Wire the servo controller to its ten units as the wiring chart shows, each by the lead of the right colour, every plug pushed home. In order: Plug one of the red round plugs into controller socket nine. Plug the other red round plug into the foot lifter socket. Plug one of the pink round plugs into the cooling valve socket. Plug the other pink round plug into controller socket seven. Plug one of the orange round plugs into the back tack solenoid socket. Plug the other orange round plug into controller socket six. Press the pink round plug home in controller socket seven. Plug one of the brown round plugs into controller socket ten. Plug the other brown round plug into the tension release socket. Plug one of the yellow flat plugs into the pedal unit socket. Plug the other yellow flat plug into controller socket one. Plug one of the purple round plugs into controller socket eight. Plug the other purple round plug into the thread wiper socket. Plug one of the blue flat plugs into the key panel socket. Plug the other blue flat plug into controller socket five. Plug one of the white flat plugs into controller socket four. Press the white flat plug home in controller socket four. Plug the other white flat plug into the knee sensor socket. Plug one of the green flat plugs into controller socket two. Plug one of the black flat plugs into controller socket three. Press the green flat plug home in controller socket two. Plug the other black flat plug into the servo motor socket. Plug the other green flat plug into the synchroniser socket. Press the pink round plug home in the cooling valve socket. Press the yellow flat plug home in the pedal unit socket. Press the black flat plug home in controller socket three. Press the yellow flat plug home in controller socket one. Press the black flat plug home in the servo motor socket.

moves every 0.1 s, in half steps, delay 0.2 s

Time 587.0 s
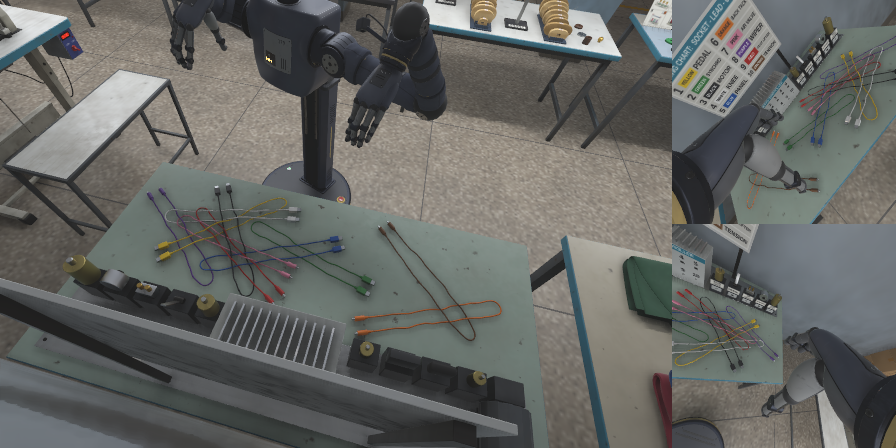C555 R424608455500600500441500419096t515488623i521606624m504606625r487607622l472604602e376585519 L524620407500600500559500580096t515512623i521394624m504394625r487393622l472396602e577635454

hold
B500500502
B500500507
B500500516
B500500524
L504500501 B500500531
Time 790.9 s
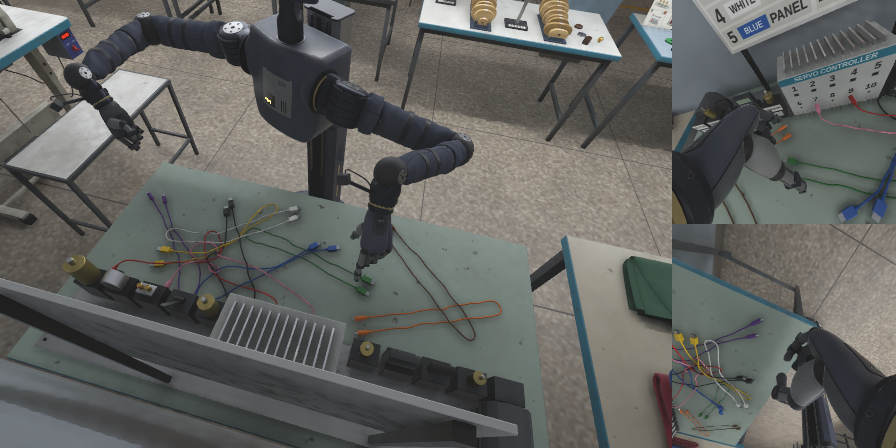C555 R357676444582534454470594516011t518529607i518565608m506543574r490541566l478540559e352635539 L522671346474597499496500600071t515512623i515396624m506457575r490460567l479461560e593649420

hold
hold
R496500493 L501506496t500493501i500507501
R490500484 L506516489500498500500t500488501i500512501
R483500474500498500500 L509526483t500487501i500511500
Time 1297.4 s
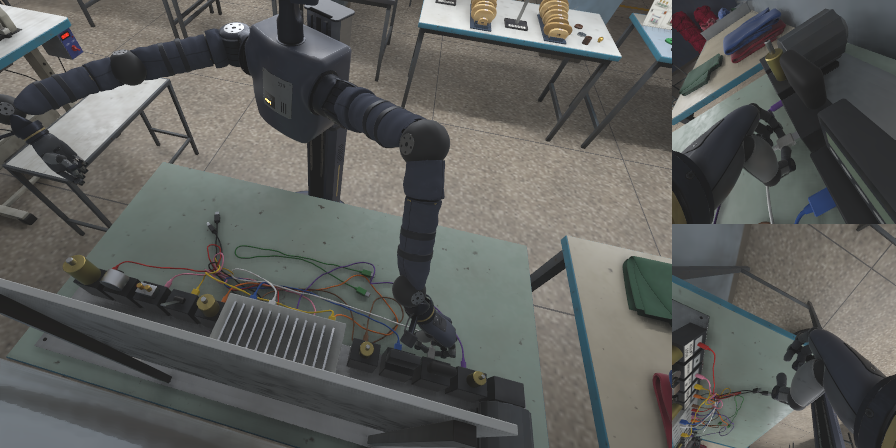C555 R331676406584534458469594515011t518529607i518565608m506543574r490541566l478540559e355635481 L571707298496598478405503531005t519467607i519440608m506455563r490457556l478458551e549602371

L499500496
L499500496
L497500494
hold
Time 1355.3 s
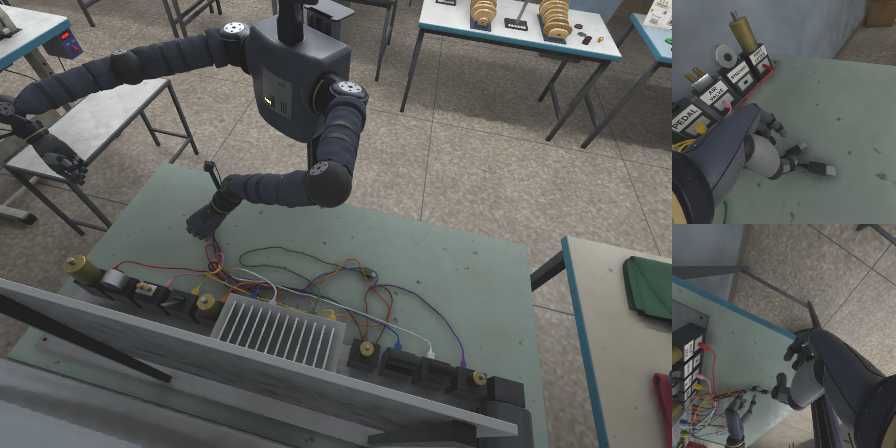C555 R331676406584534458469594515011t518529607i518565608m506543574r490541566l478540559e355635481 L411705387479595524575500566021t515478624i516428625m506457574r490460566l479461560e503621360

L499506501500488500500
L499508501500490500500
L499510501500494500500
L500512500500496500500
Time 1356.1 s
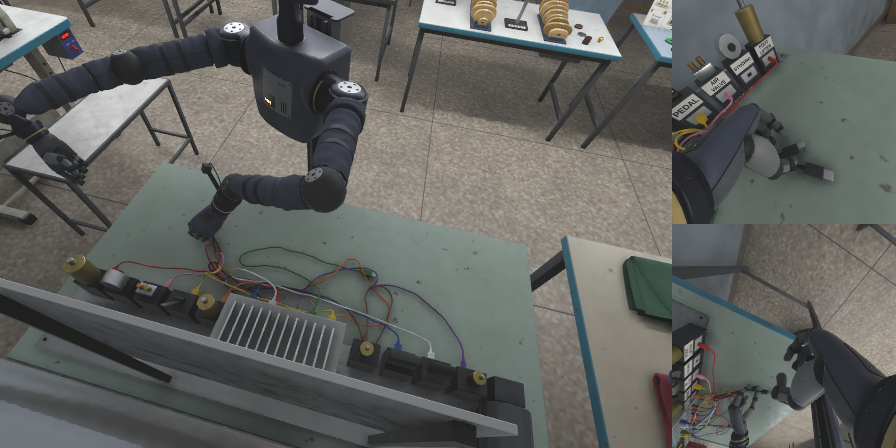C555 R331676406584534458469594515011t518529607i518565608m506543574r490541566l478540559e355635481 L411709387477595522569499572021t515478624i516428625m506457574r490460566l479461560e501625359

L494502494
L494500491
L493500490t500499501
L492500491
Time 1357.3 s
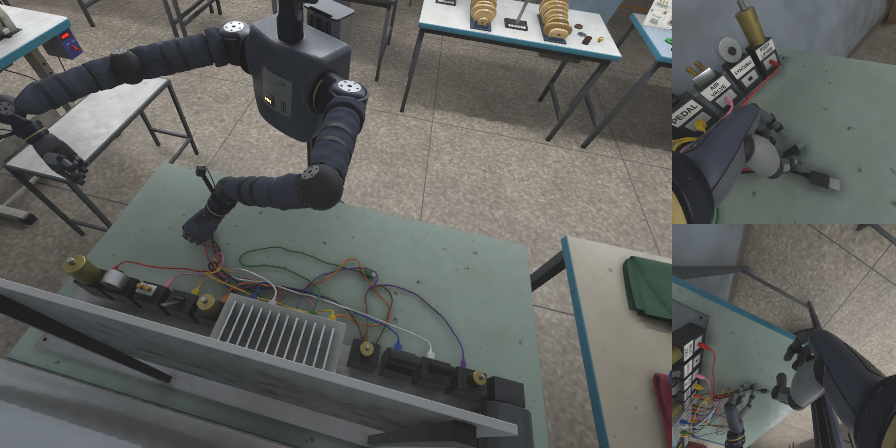C555 R331676406584534458470594515011t518529607i518565608m506543574r490541566l478540559e355635481 L408707384477595522569500572021t515478624i516428625m506457574r490460566l479461560e500623360

L504492504
L507494507
L508496509
L508496509
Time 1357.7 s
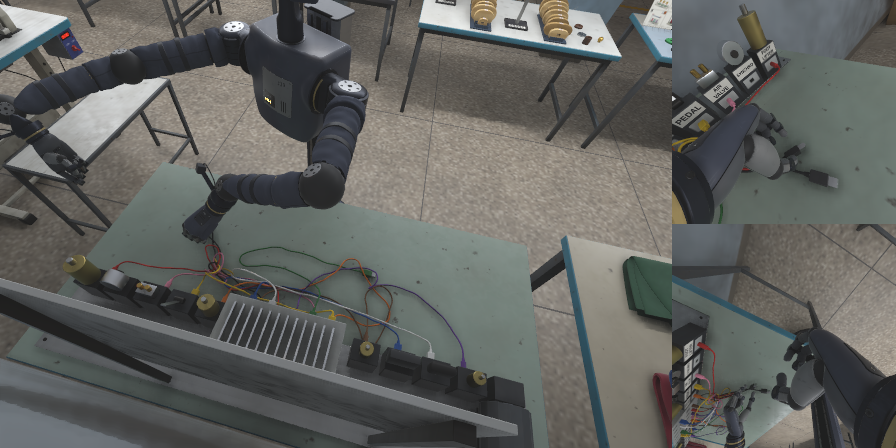C555 R331676406584534458470594515011t518529607i518565608m506543574r490541566l478540559e355635481 L409706385477595522569499572021t515478624i516428625m506457574r490460566l479461560e500622360

L508498509
L508498509
L508498509
L507498507
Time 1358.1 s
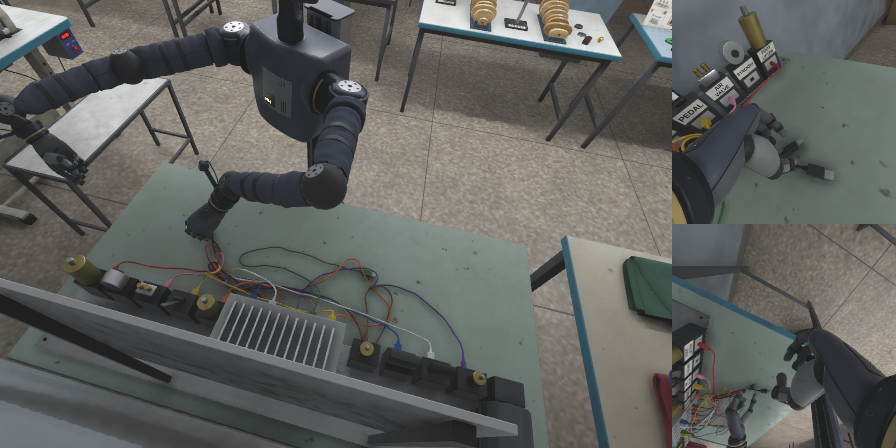C555 R331676406584534458470594515011t518529607i518565608m506543574r490541566l478540559e355634481 L410705387477595522569499572021t515478624i516428625m506457574r490460566l479461560e502622360

L508498509
L508498509
L507496507
L507496507
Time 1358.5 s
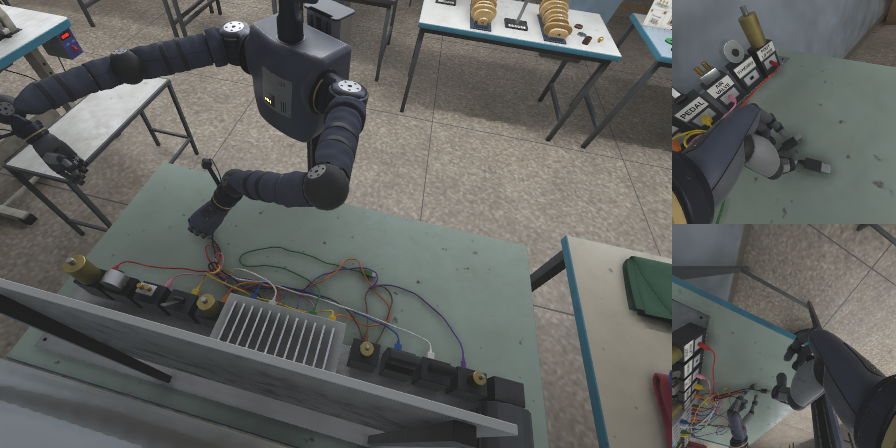C555 R331676406584534458470594515011t518529607i518565608m506543574r490541566l478540559e355634481 L412705389477595522569500572021t515478624i516428625m506457574r490460566l479461560e503623359

L510496507e501494501
L510498507
L508498506
L506500506
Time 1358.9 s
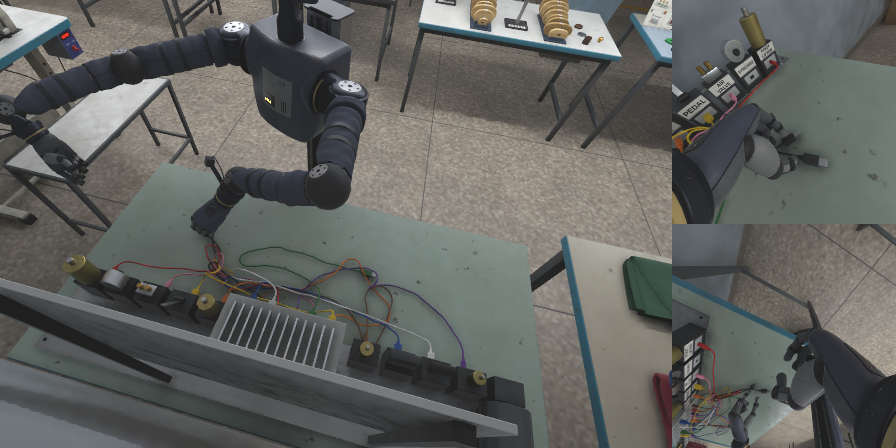C555 R331676406584534458470594515011t518529607i518565608m506543574r490541566l478540559e355635481 L414704390477595522569500572021t515478624i516428625m506457574r490460566l479461560e503622359

L503500503
L501500501
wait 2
L500500500500496500500
L499502501500492500500
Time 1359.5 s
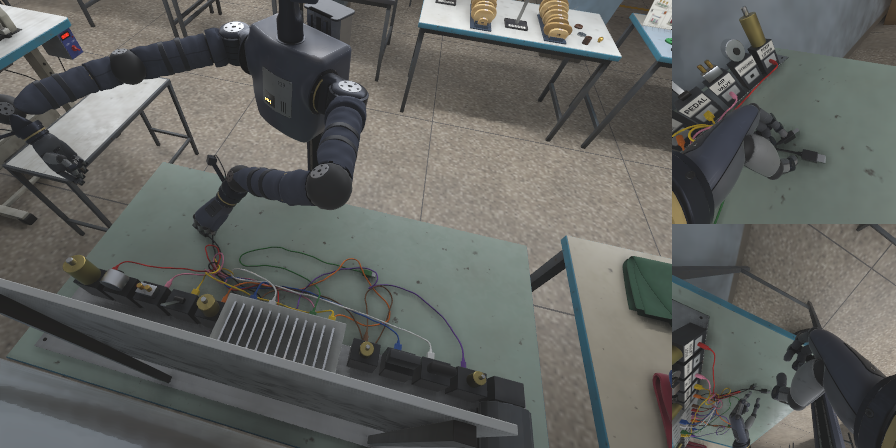C555 R331676406584534458469594515011t518529607i518565608m506543574r490541566l478540559e355635481 L415704391477595522569499572021t515478624i516428625m506457574r490460566l479461560e504622359

L496502504500488500500
L496502504499486501500
L497502503499486501500
L499504504500488500500
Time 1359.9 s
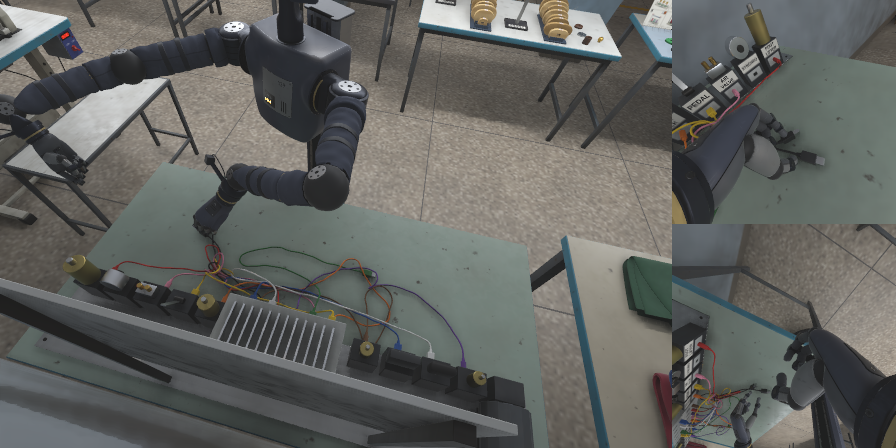C555 R331676406584534458470594515011t518529607i518565608m506543574r490541566l478540559e355635481 L414704391475595520563500578021t515478624i516428625m506457574r490460566l479461560e502624359

L497504503500488500500
L497504503500488500500
L499504504500492500500
L500506503500496500500
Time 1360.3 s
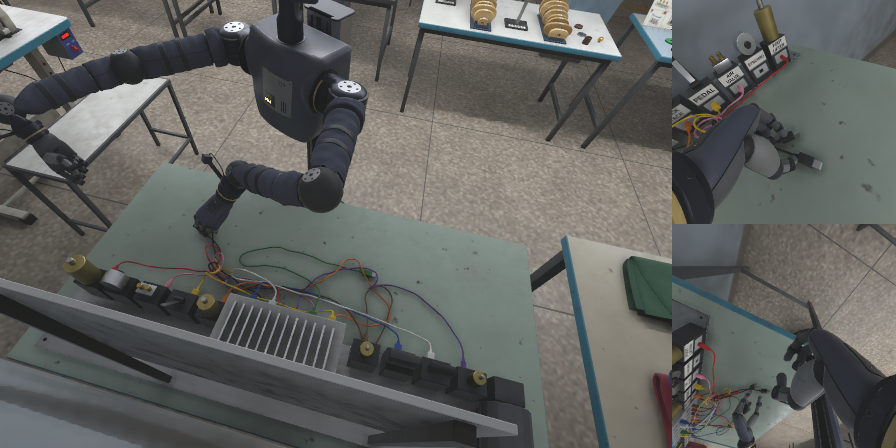C555 R331676406584534458469594515011t518529607i518565608m506543574r490541566l478540559e355635481 L413705392473595518556500583021t515478624i516428625m506457574r490460566l479461560e499626360

L500506500
Le496498501
L500504500
L500506500
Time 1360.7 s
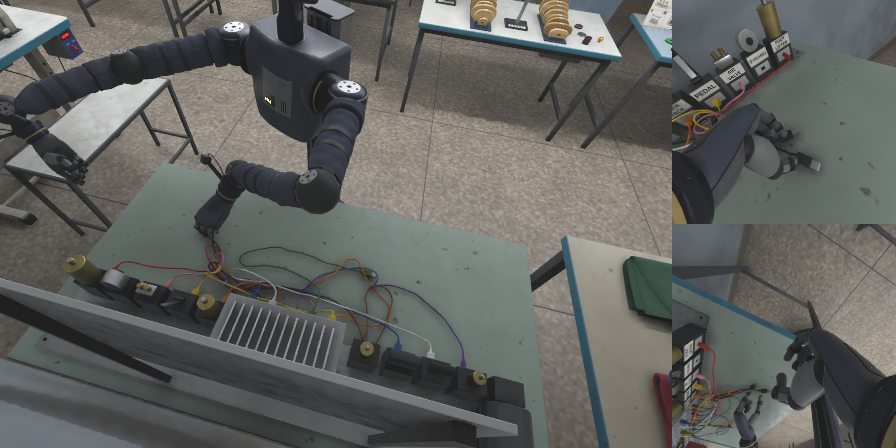C555 R331676406584534458469594515011t518529607i518565608m506543574r490541566l478540559e355635481 L413706392473595517554500584021t515478624i516428625m506457574r490460566l479461560e498627360

L500500500
hold
Li499500500
hold
hold
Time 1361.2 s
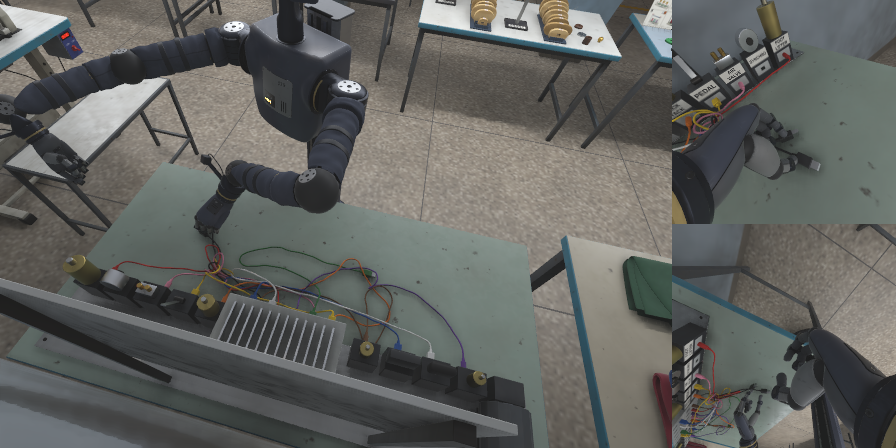C555 R331676406584534458470594515011t518529607i518565608m506543574r490541566l478540559e355635481 L413706392473595517554500584020t515478624i516429625m506457574r490460566l479461560e498627360

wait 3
L500502497i500499500
L499502496
L497502494
L496502493
L496502493
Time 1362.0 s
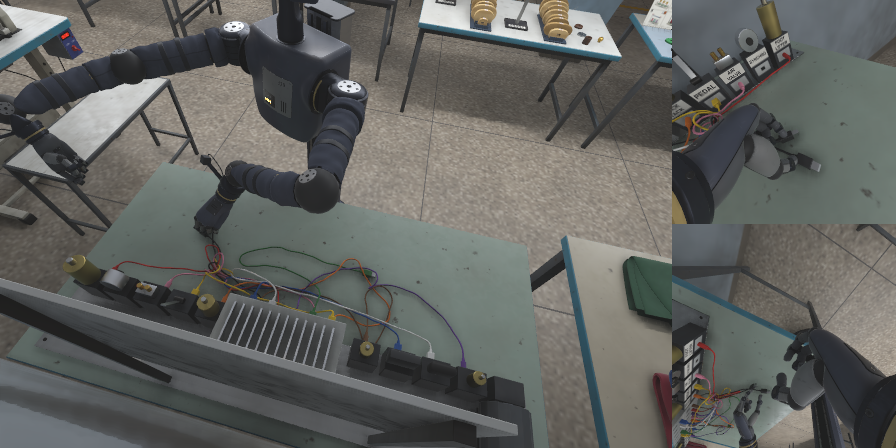C555 R331676406584534458469594515011t518529607i518565608m506543574r490541566l478540559e355635481 L413706391473595517554500584020t515478624i515429625m506457574r490460566l479461560e498627360

L496502493
L496504493
L496504493i499498501
L497504494
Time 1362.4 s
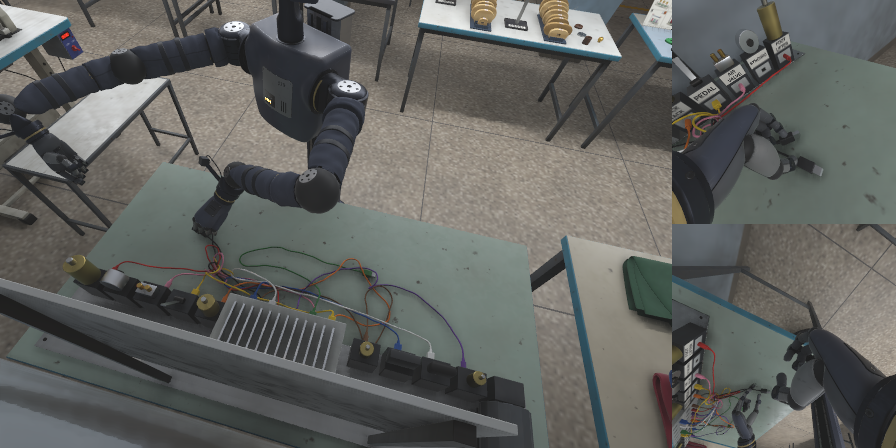C555 R331676406584534458469594515011t518529607i518565608m506543574r490541566l478540559e355635481 L412706390473595517554501584021t515478624i515428625m506457574r490460566l479461560e498627360

L497502494
L497502494
L496502493i500501499
L496504493i500502499
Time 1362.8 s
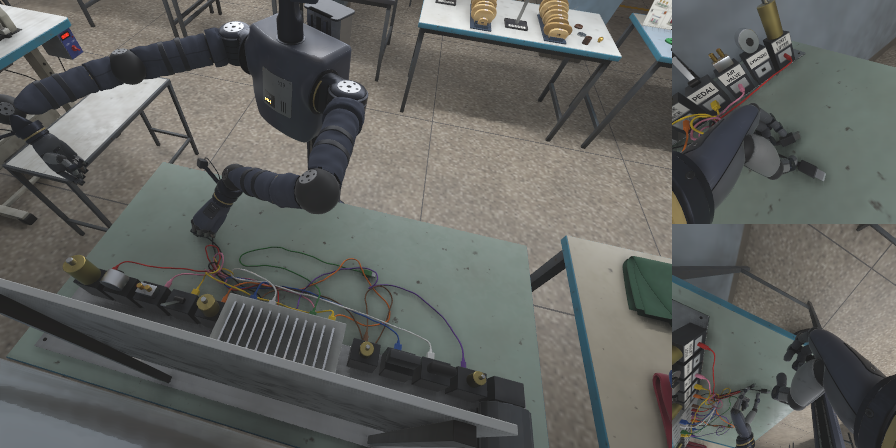C555 R331676406584534458470594515011t518529607i518565608m506543574r490541566l478540559e355635481 L411707388473595517554500584022t515478624i515426626m506457574r490460566l479461560e498627360

L494504494
L494502494
L494500491
L493500490
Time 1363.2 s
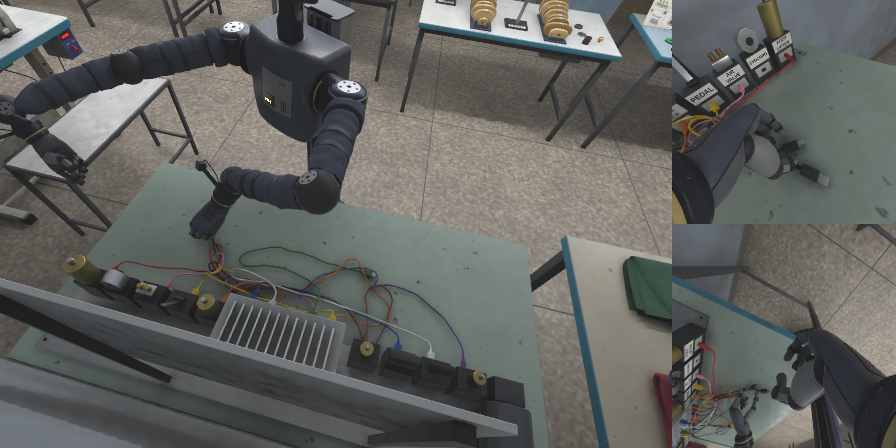C555 R331676406584534458469594515011t518529607i518565608m506543574r490541566l478540559e355635481 L410708387473595517554500584021t515478624i515428625m506457574r490460566l479461560e498627360

L493500490
L494498491
L494498491
L494496491e496492501
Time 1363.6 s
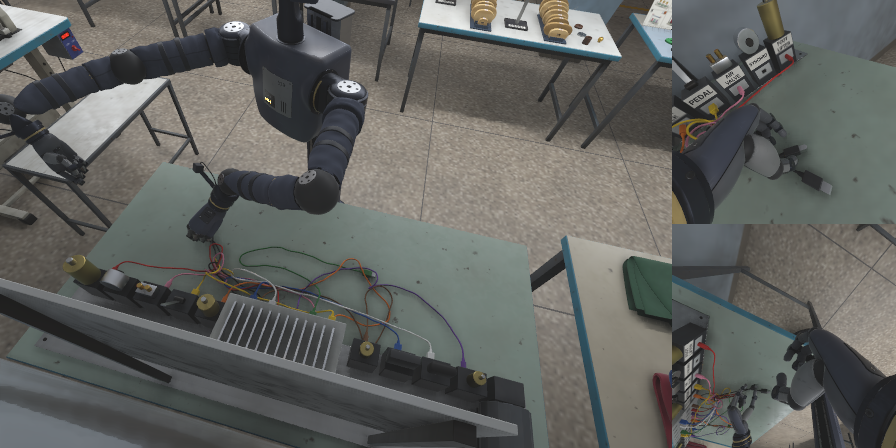C555 R331676406584534458469594515011t518529607i518565608m506543574r490541566l478540559e355635481 L409708385473595517554500584021t515478624i515428625m506457574r490460566l479461560e498627360

L496496493
hold
hold
L500500500
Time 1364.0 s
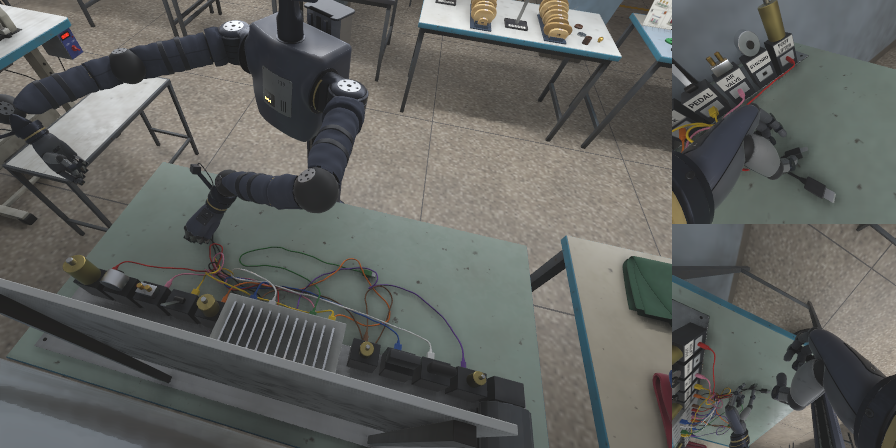C555 R331676406584534458470594515011t518529607i518565608m506543574r490541566l478540559e355634481 L408707383473595517554500584021t515478624i515428625m506457574r490460566l479461560e497626360

hold
L499500499
L499500499
L497500497
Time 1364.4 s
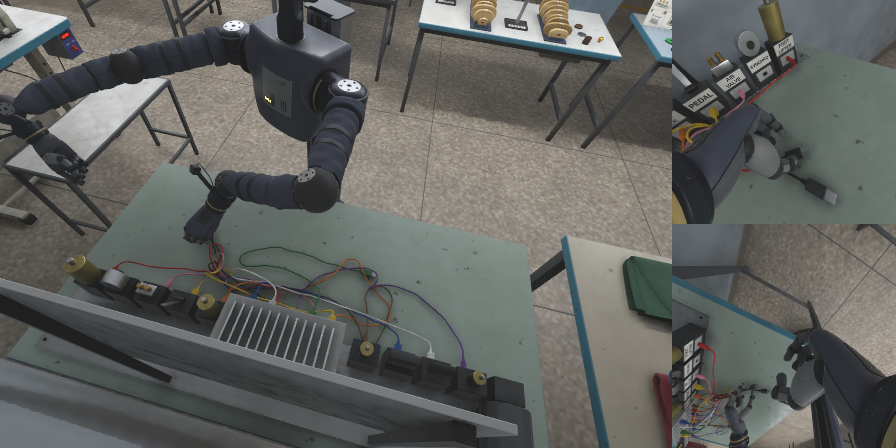C555 R331676406584534458470594515011t518529607i518565608m506543574r490541566l478540559e355634481 L408707383473595517554500584021t515478624i515428625m506457574r490460566l479461560e497626360

L497500497
L496500496
L497500494
L497500494
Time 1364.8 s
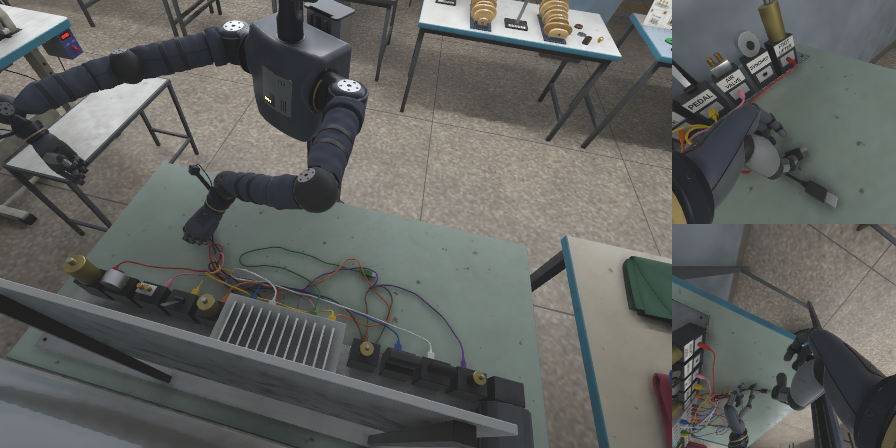C555 R331676406584534458469594515011t518529607i518565608m506543574r490541566l478540559e355634481 L407707383473595517554500584021t515478624i515428625m506457574r490460566l479461560e497626360

L496500493
L494500494
L496502496
L496502496
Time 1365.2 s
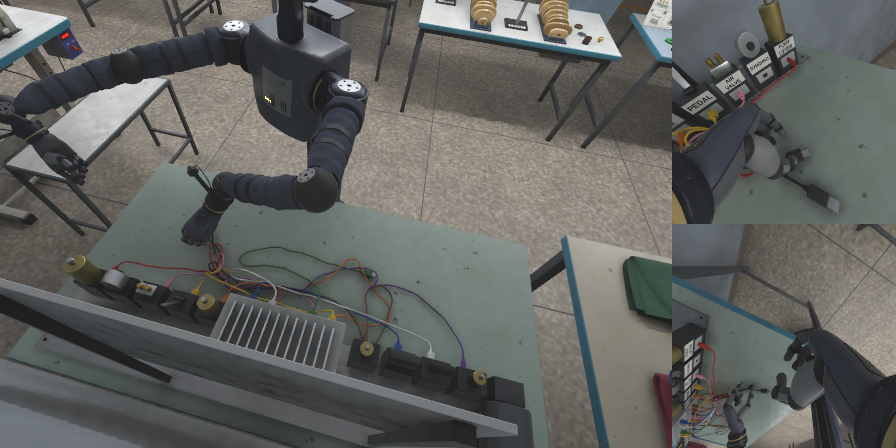C555 R331676406584534458469594515011t518529607i518565608m506543574r490541566l478540559e355634481 L406707381473595517554500584021t515478624i515428625m506457574r490460566l479461560e497626360

L497500494
L496500496
L497502497t500500501
L499502499
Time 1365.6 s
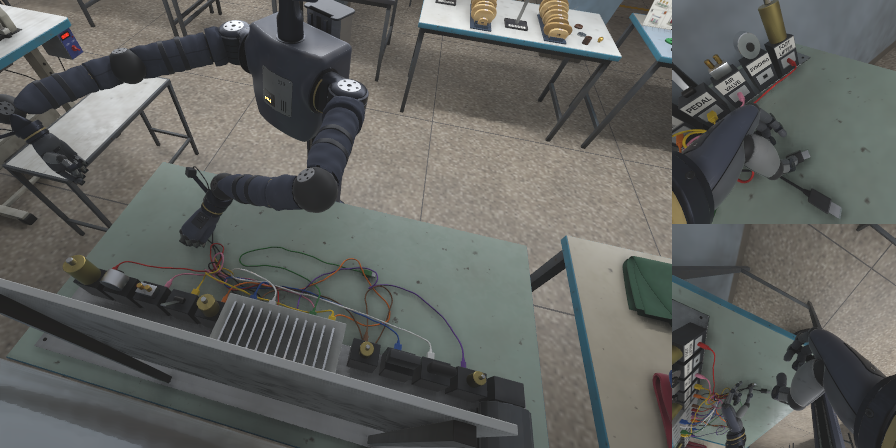C555 R331676406584534458469594515011t518529607i518565608m506543574r490541566l478540559e355634481 L405707380473595517554500584022t515479624i515428625m506457574r490460566l479461560e497626360

L500500500
L500502500t500498500
Lt500498500
Lt500497499
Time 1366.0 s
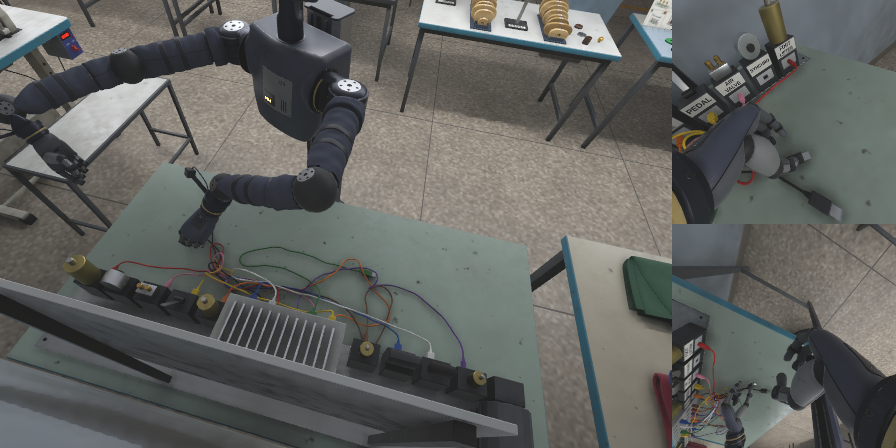C555 R331676406584534458469594515011t518529607i518565608m506543574r490541566l478540559e355634481 L405707380473595518554500584022t515480625i515428625m506457574r490460566l479461560e497626360

hold
hold
hold
hold
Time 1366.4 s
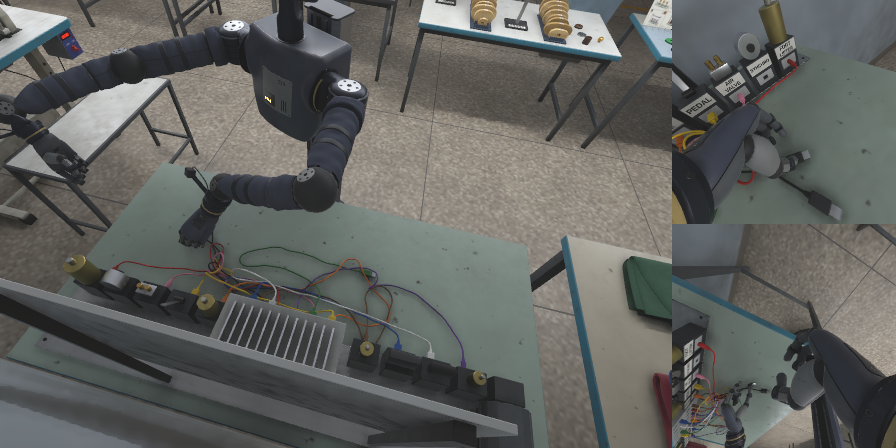C555 R331676406584534458469594515011t518529607i518565608m506543574r490541566l478540559e355634481 L405707380473595517554500584020t515477624i515428625m506457574r490460566l479461560e497626360

hold
hold
L499502499t499501500
L497502497t499501501
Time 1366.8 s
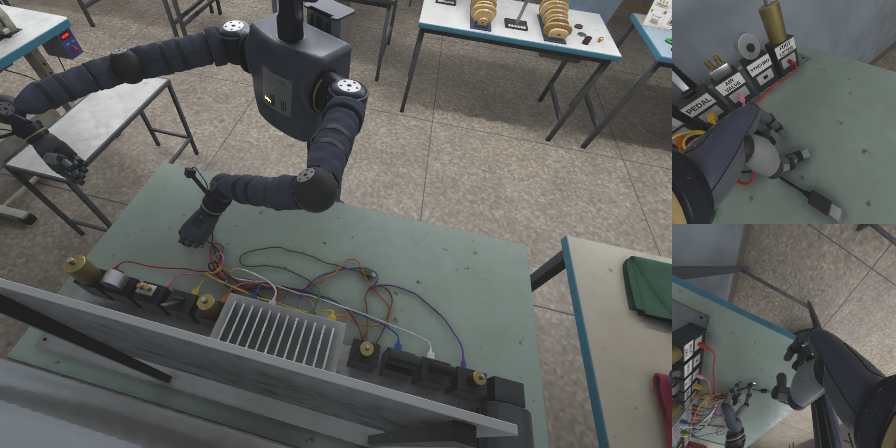C555 R331676406584534458469594515011t518529607i518565608m506543574r490541566l478540559e355634481 L405707380473595517554500584020t515477624i515428625m506457574r490460566l479461560e497626360

L494502497
L494502497t499502501
L496504496
L496504496
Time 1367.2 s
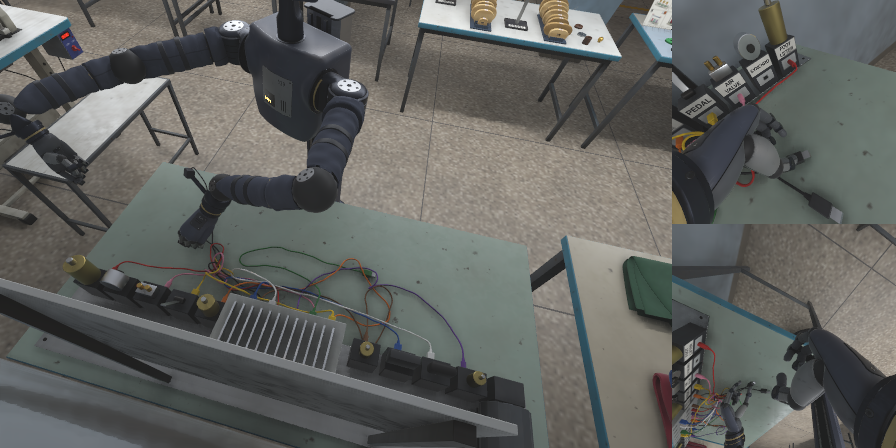C555 R331676406584534458469594515011t518529607i518565608m506543574r490541566l478540559e355634481 L404707379473595518554500584021t514478625i515428625m506457574r490460566l479461560e496626360

L497506497t501500500
L497506497
hold
Lt501498499
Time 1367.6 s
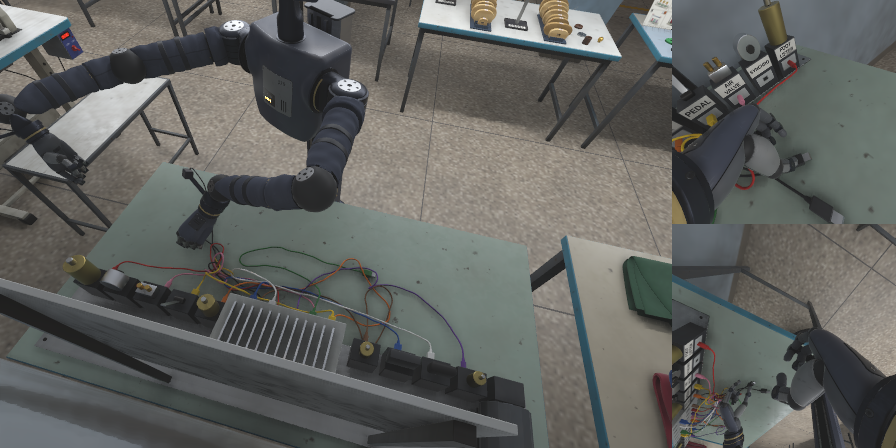C555 R331676406584534458469594515011t518529607i518565608m506543574r490541566l478540559e355634481 L404707379473595518554500584023t514480625i515428625m506457574r490460566l479461560e496626360

L497504500t501497499
L499500501
L500498503
L504496504t500498500
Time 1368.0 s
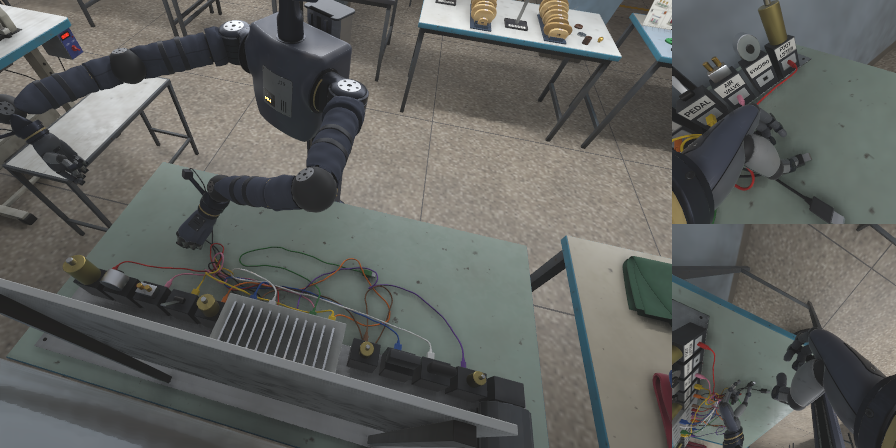C555 R331676406584534458469594515011t518529607i518565608m506543574r490541566l478540559e355634481 L404707379473595518554500584022t516479624i515428625m506457574r490460566l479461560e496626360

L507496507t499500500
L508496509
L507498510
L507500510
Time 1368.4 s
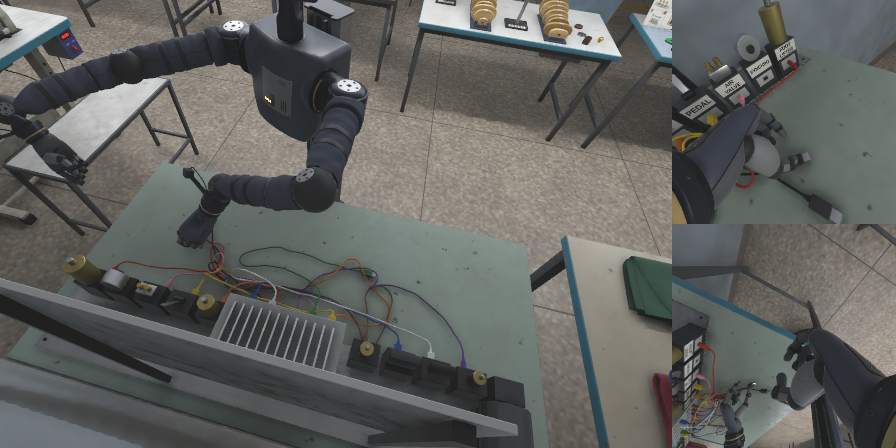C555 R331676406584534458470594515011t518529607i518565608m506543574r490541566l478540559e355634481 L405707380473595517554500584020t515478624i515428625m506457574r490460566l479461560e497626360

L508502509
L508502509
L508502509
L507502507
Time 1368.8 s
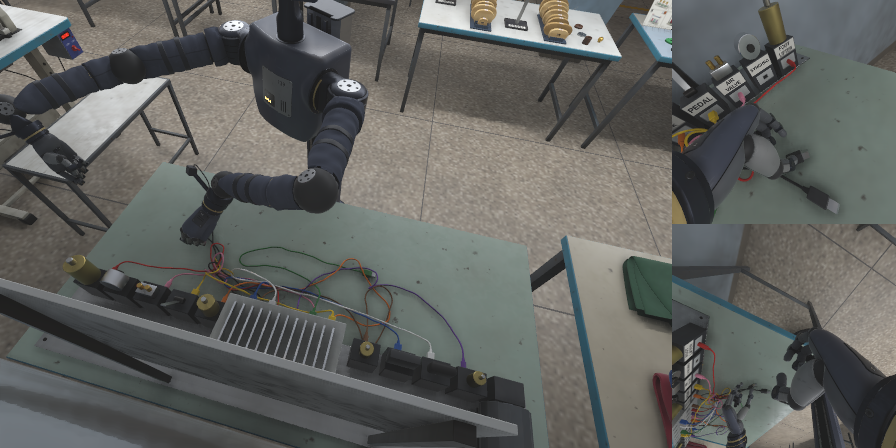C555 R331676406584534458470594515011t518529607i518565608m506543574r490541566l478540559e355634481 L406707382473595517554500584021t515478624i515428625m506457574r490460566l479461560e497627360

L506502506
hold
hold
hold
